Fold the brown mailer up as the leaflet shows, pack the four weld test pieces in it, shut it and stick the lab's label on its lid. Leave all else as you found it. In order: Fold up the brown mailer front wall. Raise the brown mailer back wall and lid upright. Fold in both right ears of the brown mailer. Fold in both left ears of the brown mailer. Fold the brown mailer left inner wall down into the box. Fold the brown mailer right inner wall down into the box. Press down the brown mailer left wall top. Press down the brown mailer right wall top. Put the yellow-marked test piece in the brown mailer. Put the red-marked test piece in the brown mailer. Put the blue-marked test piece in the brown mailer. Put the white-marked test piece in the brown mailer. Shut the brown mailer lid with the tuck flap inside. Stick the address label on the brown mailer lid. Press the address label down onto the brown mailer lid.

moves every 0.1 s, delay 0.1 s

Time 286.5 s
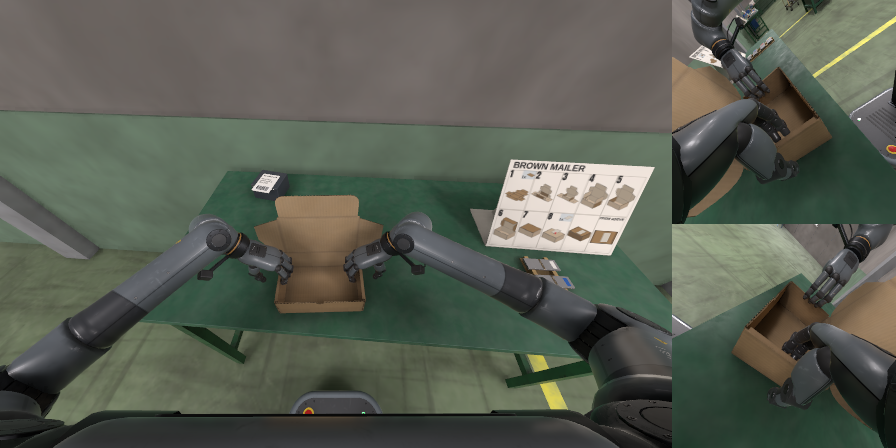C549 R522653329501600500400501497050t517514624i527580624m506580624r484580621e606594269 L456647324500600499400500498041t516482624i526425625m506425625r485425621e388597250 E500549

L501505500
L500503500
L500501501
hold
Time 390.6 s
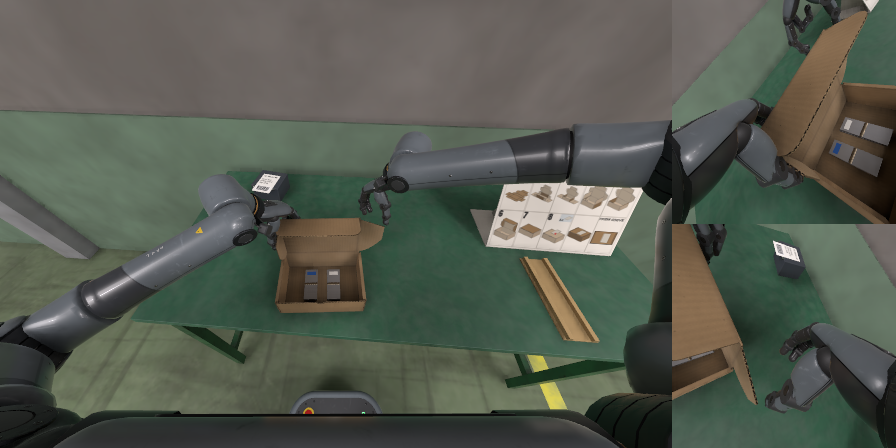C549 R529622361514596474448529580064t516506624i527587624m506587624r487540566e595533297 L465622344501600494449495414064t517494624i527414625m506413624r484413621e389590264 E500549

R495516498498500499500e490505507
R495515499498500498500
R497508500
R500502500499500500500
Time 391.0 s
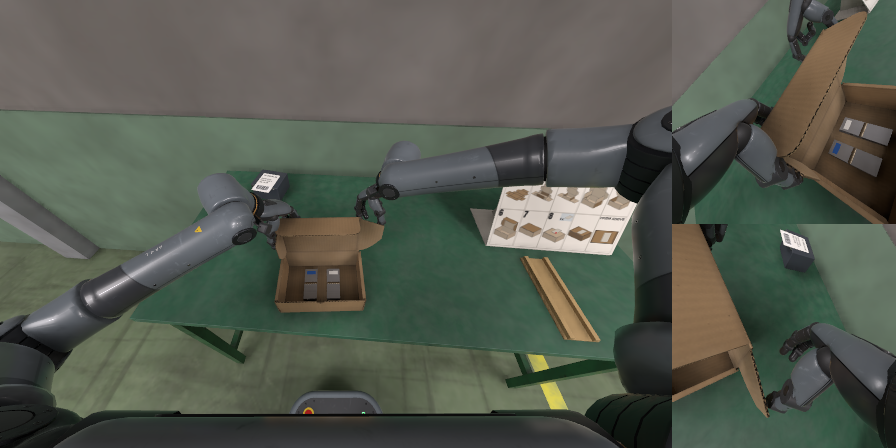C549 R527627360516594471448533579064t516506624i527587624m506587624r487540566e591534300 L465621344501600493449495414064t517494623i527414625m506413624r484413621e389590264 E500549

hold
hold
R500500500
hold
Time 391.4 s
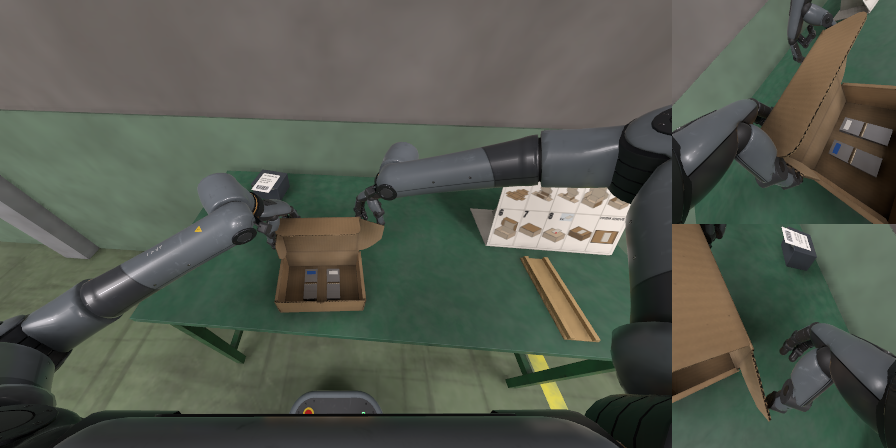C549 R527628360516594470448534579064t516506624i527587624m506587624r487540566e591534300 L465621344501600494449495414064t517494623i527414625m506413624r484413621e389590264 E500549

R500501500
hold
hold
hold
R500500497502500500500
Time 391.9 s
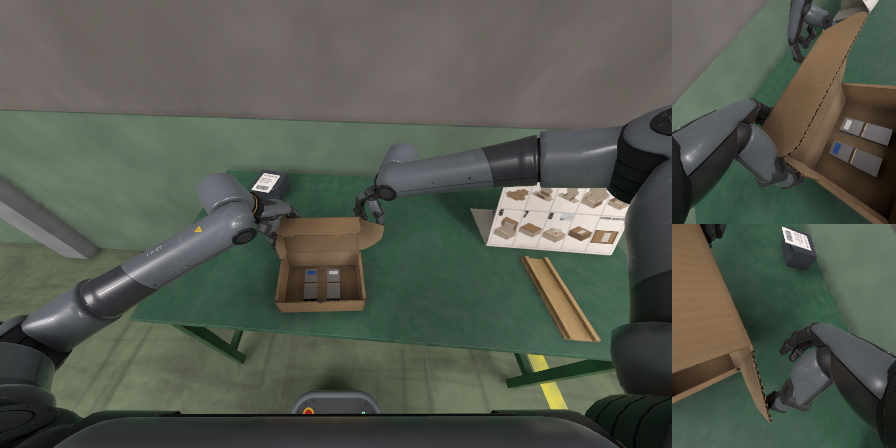C549 R527628360516594470448534579064t516506624i527587624m506587624r487540566e591534300 L465621344501600494449495414064t517494623i527414625m506413624r484413621e389590264 E500549

R500499493503500501500 Lt501498501
R500498490503500503500
R500498489502500503500
R500499489501500503500
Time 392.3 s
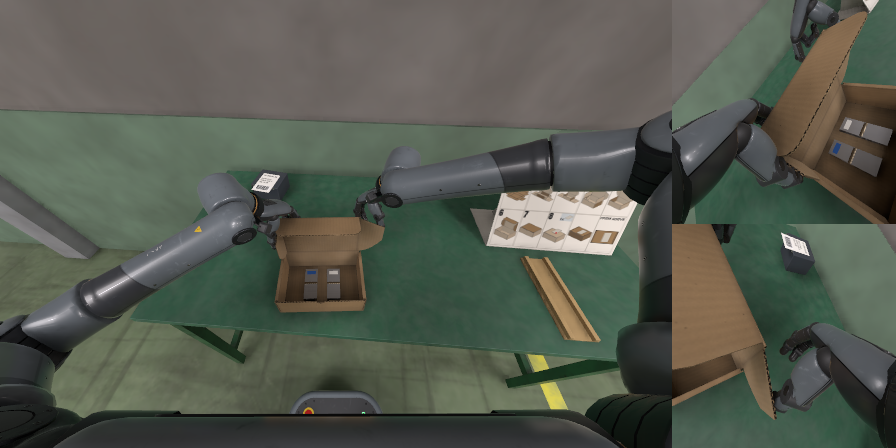C549 R526627357513596474447529580064t516507624i527587624m506587624r487540566e595533298 L465621344501600494449495414063t517493624i527414625m506413624r484413621e389590264 E500549

R499498490502500504500
R498498490502500504500 Lt501499500
R497497490502501504500t501499500
R496497490503501504500 Lt501500499
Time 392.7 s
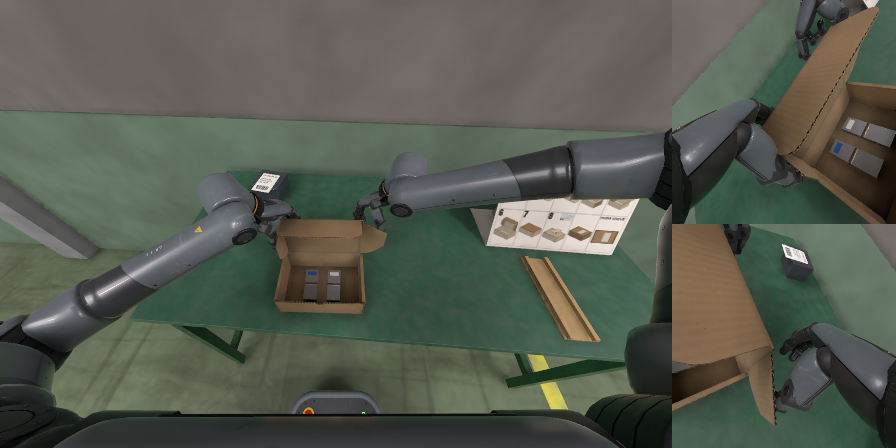C549 R525626353508597477446524581063t516507624i527587624m506587624r487540566e599533294 L465621344501600494449495414063t517493624i527414625m506413624r484413621e389590264 E500549

R496497491503500505500t502499500
R495497491502500505500 Lt500500499
R493496491503501504500
R494496491503501504500
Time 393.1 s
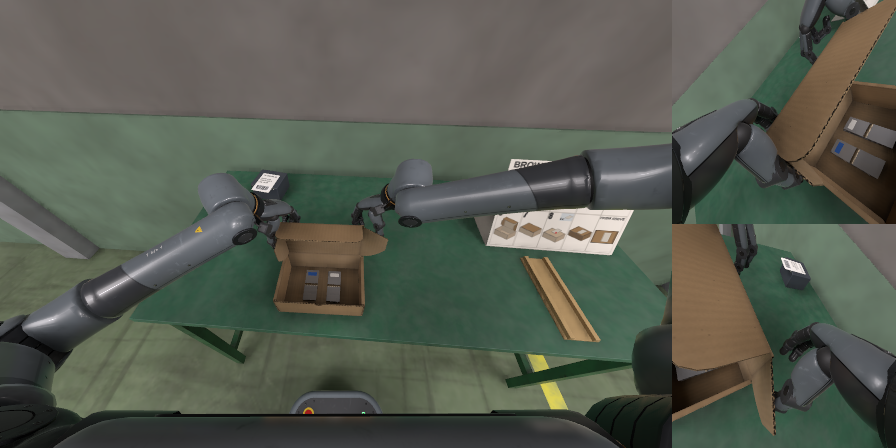C549 R523625349501598481445516582064t516507624i527587624m506587624r487540566e602534291 L465622344501600494449495414064t517494623i527414625m506413624r484413621e389590264 E500549

R494497492502500504500e505500495
R496499494
R498500498501501501500
Rt503499500 Lt501499501
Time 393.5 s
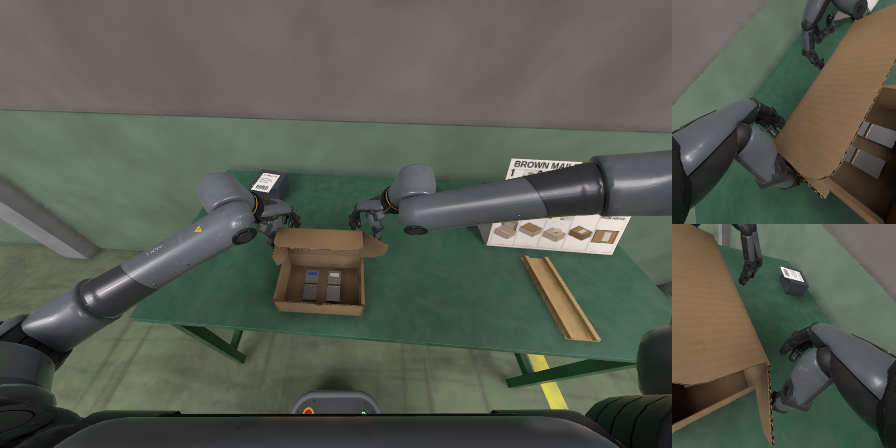C549 R521624347497599484445512583064t517506624i527587624m506587624r487540566e604534290 L465621344501600494449495414064t517494623i527414625m506413624r484413621e389590264 E500549

hold
R501500499
R505501500501500498500
R510502500503500497500 Lt501498500
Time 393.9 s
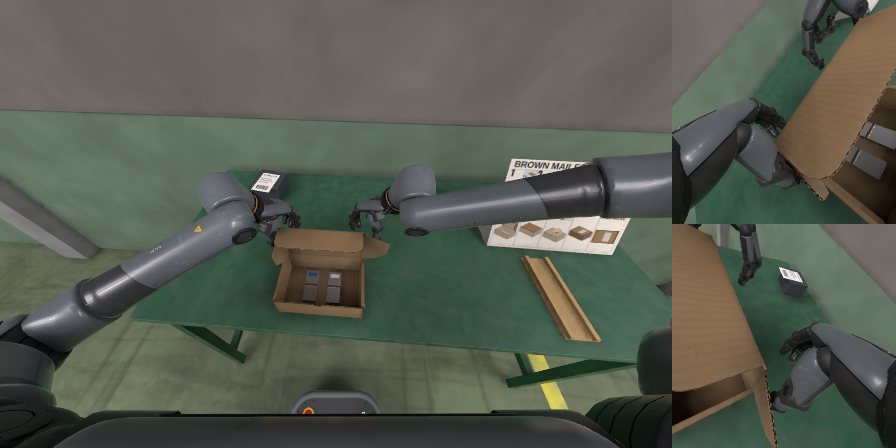C549 R522624347498599484445512583064t518507624i527587624m506587624r487540566e604534289 L465621344501600494449495414064t517494624i527414625m506413624r484413621e389590264 E500549

R513503501504501497500t500499500
R514503501504501497500
R513503501503501496500t499500500
R511503501503501496500t498500500
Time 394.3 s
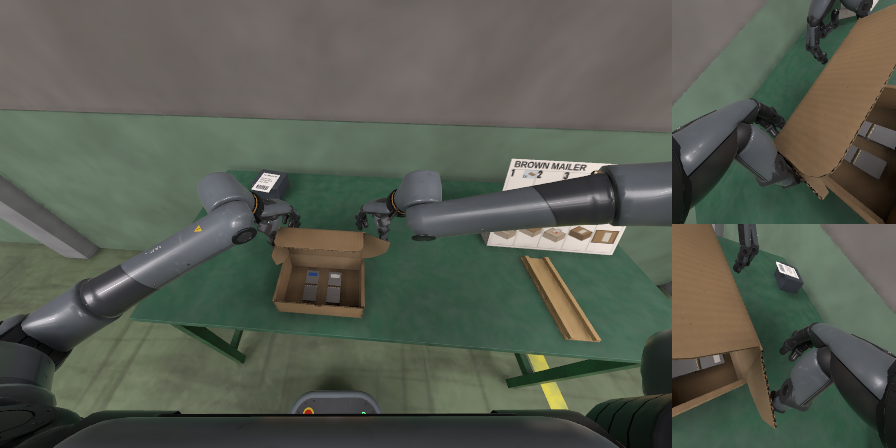C549 R527625348503599490447510584064t518506624i527587624m506587624r487540566e607535287 L465621344501600494449495414063t517493624i527414625m506413624r484413621e389590265 E500549

R506503499
R502502496 Lt501500500
R500501494
R499501494500501500500
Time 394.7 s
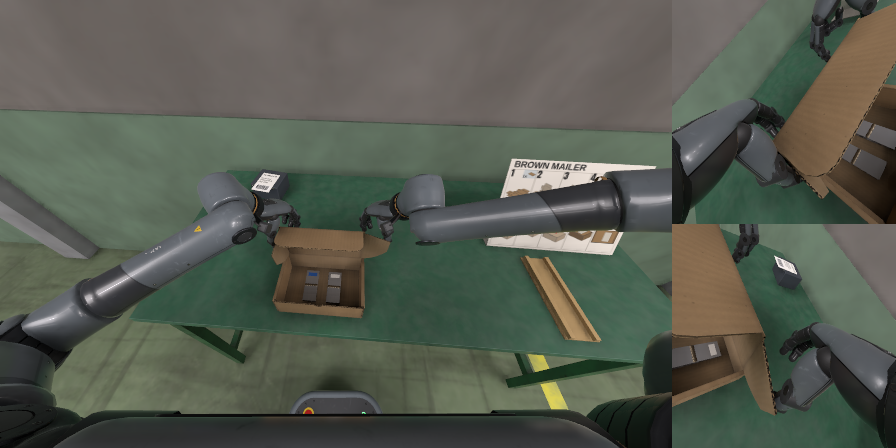C549 R529626347505600491447510584064t517507624i527587624m506587624r487540566e608536286 L465621344501600493449495414063t517493624i527414625m506413624r484413621e389590264 E500549

R499501494 Lt501501500
R498501494
R497501493501501501500t501500500
R496501492
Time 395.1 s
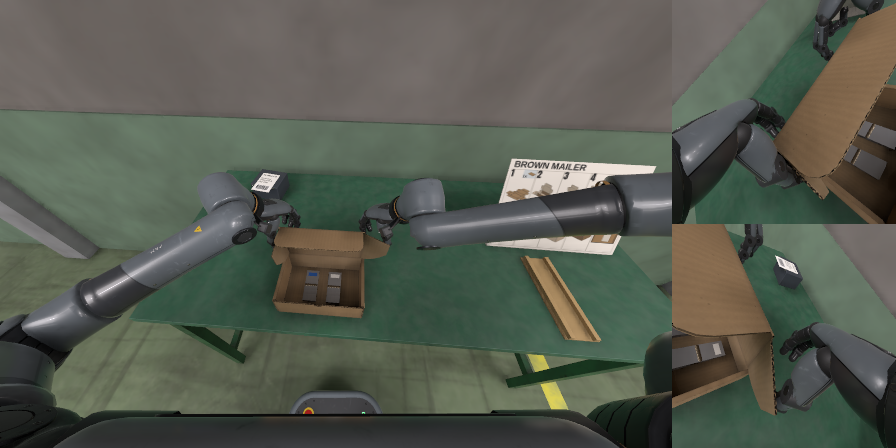C549 R528627344504600492448509585064t516507624i527587624m506587624r487540566e609537285 L465621344501600494449495414064t517494624i527414625m506413624r484413621e389590264 E500549

R496500493501501501500
R496500493501501501500
R495500493501502501500
R495499493502502502500t502499500 Lt500499500
